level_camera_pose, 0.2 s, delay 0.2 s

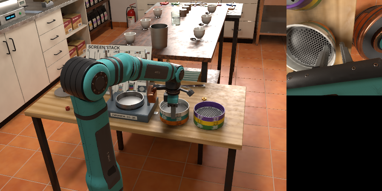R 103 801 1209, 0 100 0, -15 0 -99, 31. Base. Camera 876, -3 49 87, 100 6 0
R526700552500600500485500401031 B500500500

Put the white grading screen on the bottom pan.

R526700552500600500485500401000
